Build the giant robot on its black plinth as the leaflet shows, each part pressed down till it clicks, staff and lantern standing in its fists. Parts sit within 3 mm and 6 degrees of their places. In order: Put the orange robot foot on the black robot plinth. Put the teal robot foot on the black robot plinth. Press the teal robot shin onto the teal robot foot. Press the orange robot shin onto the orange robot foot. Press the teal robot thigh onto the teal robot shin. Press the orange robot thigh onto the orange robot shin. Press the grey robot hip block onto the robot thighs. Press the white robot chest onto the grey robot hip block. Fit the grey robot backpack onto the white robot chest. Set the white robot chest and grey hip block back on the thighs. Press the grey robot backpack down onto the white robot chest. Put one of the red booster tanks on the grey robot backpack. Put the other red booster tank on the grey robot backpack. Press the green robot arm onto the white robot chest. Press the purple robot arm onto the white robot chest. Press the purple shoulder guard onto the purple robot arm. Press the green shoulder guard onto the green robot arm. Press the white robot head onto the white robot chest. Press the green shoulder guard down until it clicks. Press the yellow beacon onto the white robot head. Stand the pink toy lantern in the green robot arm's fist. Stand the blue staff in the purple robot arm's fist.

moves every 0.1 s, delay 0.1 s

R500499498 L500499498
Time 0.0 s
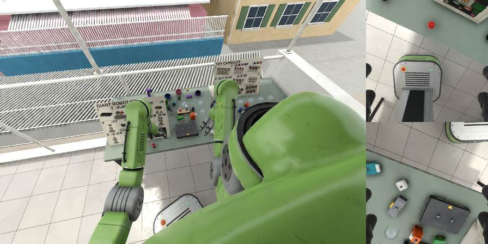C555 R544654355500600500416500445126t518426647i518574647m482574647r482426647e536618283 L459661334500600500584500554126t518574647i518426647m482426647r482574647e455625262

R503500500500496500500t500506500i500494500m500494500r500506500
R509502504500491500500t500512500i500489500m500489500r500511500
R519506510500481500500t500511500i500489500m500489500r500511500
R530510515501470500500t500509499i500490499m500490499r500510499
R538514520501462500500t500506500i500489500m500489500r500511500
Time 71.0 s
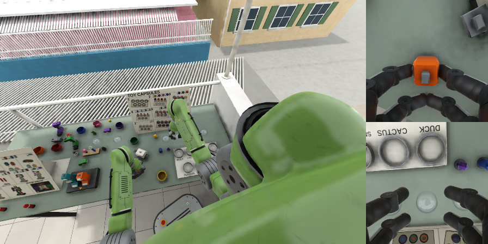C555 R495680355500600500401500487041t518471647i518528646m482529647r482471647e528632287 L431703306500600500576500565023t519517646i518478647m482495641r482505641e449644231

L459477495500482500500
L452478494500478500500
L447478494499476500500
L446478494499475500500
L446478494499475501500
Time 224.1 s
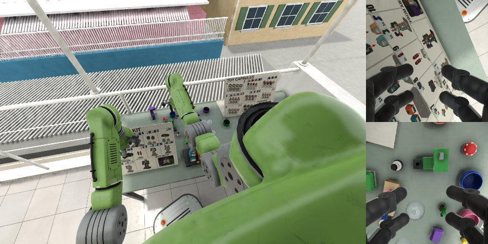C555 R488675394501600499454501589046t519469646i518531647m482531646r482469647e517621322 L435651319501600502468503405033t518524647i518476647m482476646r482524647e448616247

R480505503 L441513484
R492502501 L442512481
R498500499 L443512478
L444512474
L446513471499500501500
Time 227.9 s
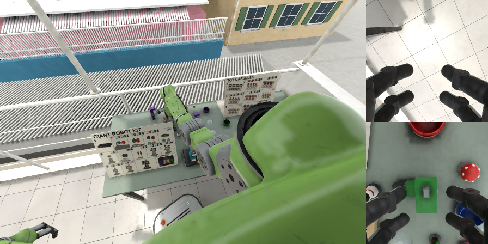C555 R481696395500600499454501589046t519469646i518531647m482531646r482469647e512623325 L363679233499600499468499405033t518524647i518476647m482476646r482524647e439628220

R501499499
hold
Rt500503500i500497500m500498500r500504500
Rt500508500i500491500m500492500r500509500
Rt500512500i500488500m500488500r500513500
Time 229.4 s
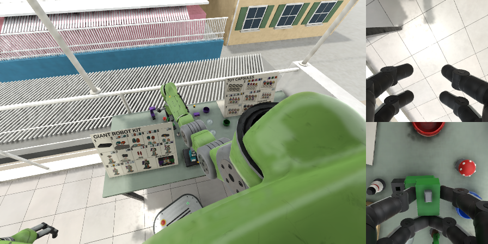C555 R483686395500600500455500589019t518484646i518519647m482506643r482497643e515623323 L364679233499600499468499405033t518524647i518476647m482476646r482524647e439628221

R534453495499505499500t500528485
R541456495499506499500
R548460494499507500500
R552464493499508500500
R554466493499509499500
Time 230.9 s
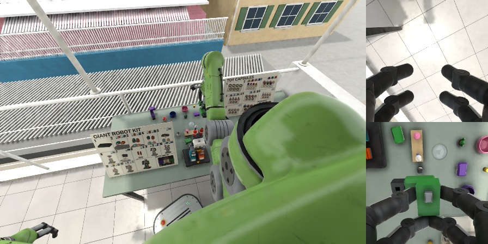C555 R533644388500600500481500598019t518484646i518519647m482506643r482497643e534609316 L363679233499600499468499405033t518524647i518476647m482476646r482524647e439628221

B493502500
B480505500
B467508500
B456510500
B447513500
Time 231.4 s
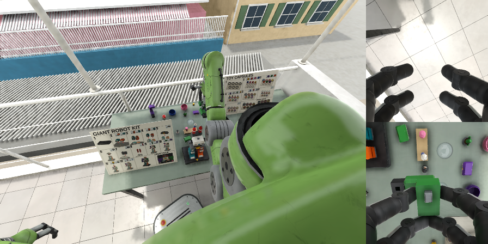C556 R534645386501600499481501598019t518484646i518519647m482506643r482497643e537608309 L364679231499600499468499405033t518524647i518476647m482476646r482524647e442628215

B442514500
R499499498 B441514500
B443514500
B450513499
L499501503 B460510499
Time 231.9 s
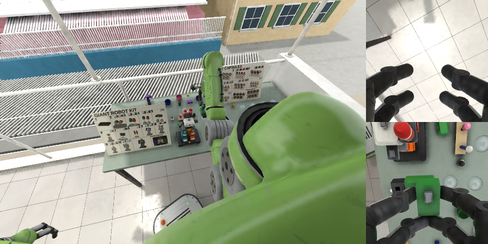C555 R532644389500600500481500598019t518484646i518519647m482506643r482497643e534609316 L363678234499600500468499405033t518524647i518476647m482476646r482524647e439628220

B471507500
B484504500
hold
hold
hold
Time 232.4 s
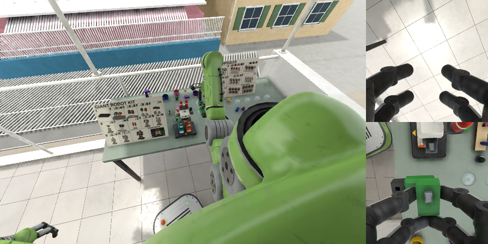C555 R532644389500600500481500598019t518484646i518519647m482506643r482497643e533609318 L363679234499600500468500405033t518524647i518476647m482476646r482524647e438628223

hold
Ri499457475
Ri499457475
Ri499457475
Ri499457475
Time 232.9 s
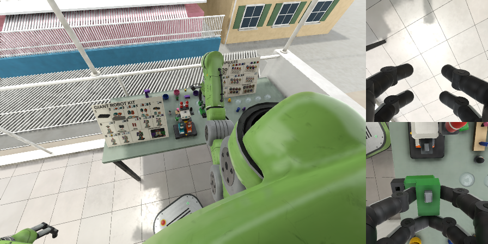C555 R533644388500600500481500598019t518484646i518519647m482506643r482497643e534609316 L363679233499600500468499405033t518524647i518476647m482476646r482524647e439628221

Rt501528485i499457475
Ri499457475
R499502499500500499500i499457475
R496505497501500497500i499457475
R490511496501500495500i499457475e492508496
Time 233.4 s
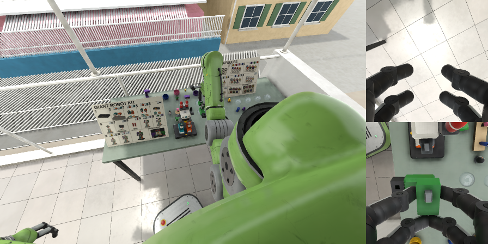C555 R532645388502600500481500598019t519484646i518519647m482506643r482497643e534610315 L363679233499600499468499405033t518524647i518476647m482476646r482524647e439628220

R484518496502500493500i499457475e488508494
R482522497502500492500i499457475e487510492
R481521497502500493500
R484516497501500496500
R490509498
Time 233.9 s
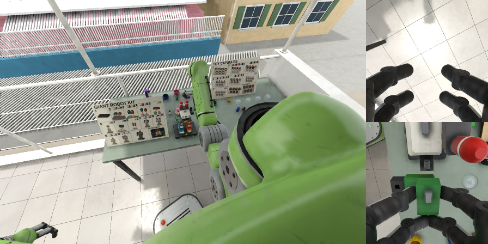C555 R524654387514599503481500598019t519484646i518519647m482506643r482497643e528615313 L363678233499600499468499405033t518524647i518476647m482476646r482524647e439628221

R495503498
hold
hold
hold
R500500499
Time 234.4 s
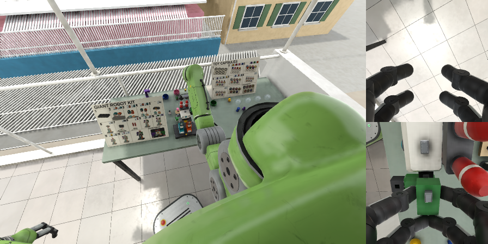C555 R521656387514599503481500598019t519484646i518519647m482506643r482497643e527616313 L363678233499600499468499405033t518524647i518476647m482476646r482524647e439628221

R499501499501499499500
R497502498502497497500
R498505497502497497500
R499510497501498499500
R500512498
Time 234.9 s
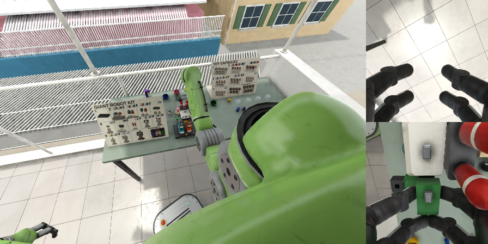C555 R521658387517598506477499597019t519484646i518519647m482506643r482497643e527618311 L363678233499600499468499405033t518524647i518476647m482476646r482524647e439628221

R501509499
R501508499
R500509499
R500509499
R500510499
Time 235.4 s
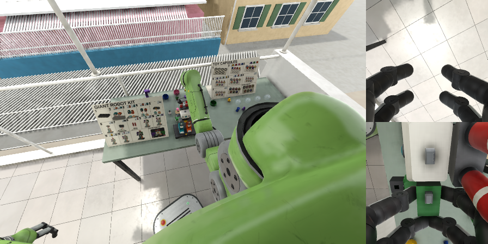C555 R520661387517598506477498597019t519485646i518519647m482506643r482497643e526620311 L363678234499600500468499405033t518524647i518476647m482476646r482524647e439628222

hold
R500511499
hold
hold
hold
R500502500t500515494i500476491m500485492r500515492
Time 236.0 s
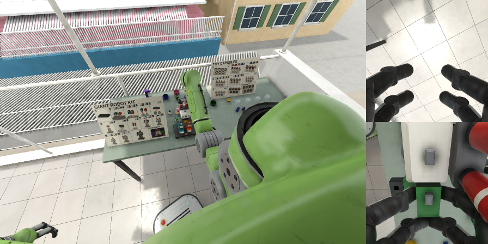C555 R520661388516598507477497597019t519484646i518519647m482506643r482497643e527620312 L363678234499600500468499405033t518524647i518476647m482476646r482524647e438628222

R500502499t500501500i500499500m500499500r500501500
R500502499t500499500i500501500m500501500r500499500
R500500498t500499500i500501500m500501500r500499500
R501498498t500499499i500501499m500501499r500499499
R501497499t500498500i500502500m500502500r500498500
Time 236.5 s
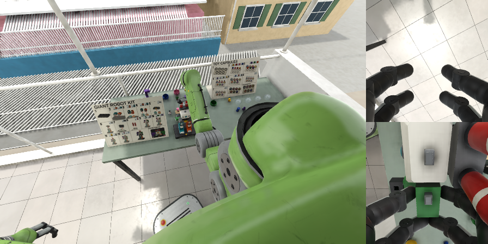C555 R520661386517598505477499597025t519481646i518522647m482509644r482494644e527619310 L363678233499600499468499405033t518524647i518476647m482476646r482524647e439628221

R501492499t500491499i500508499m500512501r500485501
R500485499t500489500i500510499m500516502r500481502
R500475499t500493500i500506499m500515502r500483502
R500465499500499500500t500498501i500501500r500489502
R496459500499496500500m500505501
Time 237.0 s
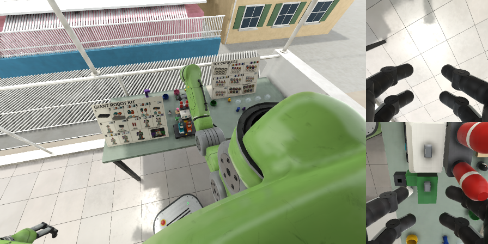C555 R520650386517598506476498597043t519471646i518530646m482525646r482475646e526613311 L363678233499600499468499405033t518524647i518476647m482476646r482524647e439628221

R490458500499490500500
R479465500499478500500i500499500
R467476498497466501500e490476499 Le500501500
R457487496496456501500e487483498 Le500502500
R451495493496449501500
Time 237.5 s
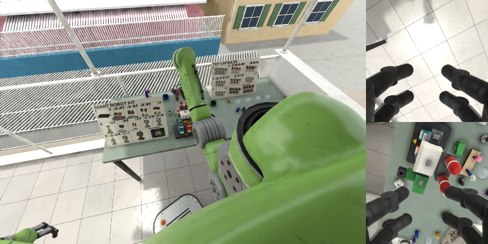C555 R506636386513599509433502574041t519472647i518529646m482527646r482473646e522601312 L363679233499600499468499405033t518524647i518476647m482476646r482524647e439629221

R449501488496447500500
R451502485497447499500
R456502482497450499500
R462501480497456499500e488502494
R473501484498467500500
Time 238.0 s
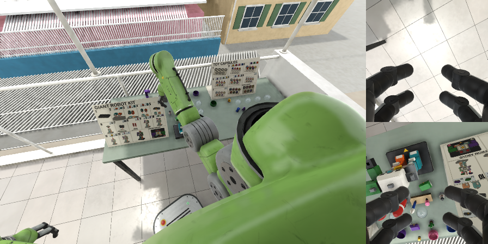C555 R480636378505599511401506489041t519472647i518529646m482527646r482473646e514599309 L363679233499600499468499405033t518524647i518476647m482476646r482524647e439629221

R483500489499479500500
R492500494500490500500
hold
hold
R502499500
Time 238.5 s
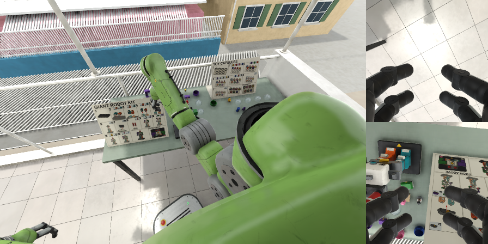C555 R475636376503599511405506470041t519472647i518529646m482527646r482473646e513599308 L363678233499600499468499405033t518524647i518476647m482476646r482524647e439629221

hold
hold
B502499500
B507496500
B514492500
B521488500
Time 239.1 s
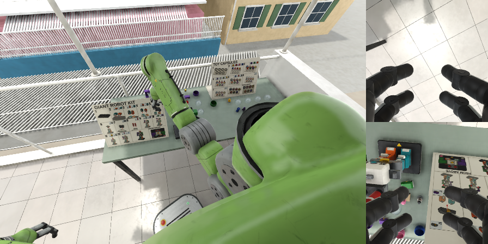C555 R475636377503599511405506470041t519472647i518529646m482527646r482473646e513599311 L363679234499600500468500405033t518524647i518476647m482476646r482524647e439629224

B528485500
B535481500
B541477500
B546475500
B550473499
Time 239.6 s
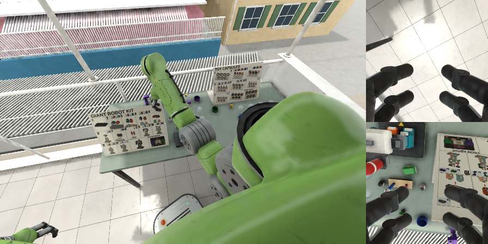C555 R475636376503599511405506470041t519472647i518529646m482527646r482473646e513599312 L363679234499600500468499405033t518524647i518476647m482476646r482524647e438629225

B552471499
B555470500
B556470500
B556469500
B555469500
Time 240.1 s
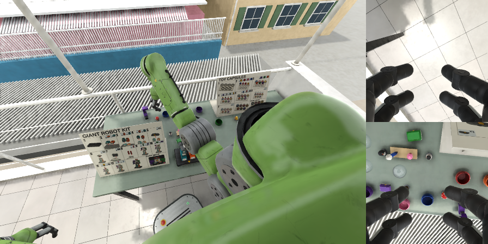C555 R475636376503599511405506470041t519472647i518529646m482527646r482473646e513599311 L363679233499600499468499405033t518524647i518476647m482476646r482524647e439629225

B553471500
B550472500
B546474500
B541477500
B536481500
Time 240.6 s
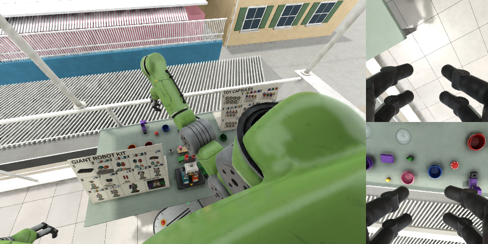C555 R476636375503599511405506470041t519472647i518529646m482527646r482473646e513599309 L364678233499600499468499405033t518524647i518476647m482476646r482524647e439629222

B530484500
B523487500
B516491500
B509496500
hold
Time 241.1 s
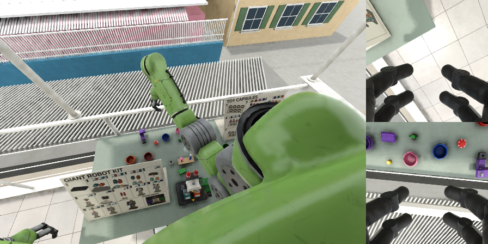C555 R476636375503599511405506470041t519472647i518529646m482527646r482473646e513599306 L364678232499600499468499405033t518524647i518476647m482476646r482524647e439629220

hold
hold
hold
hold
hold
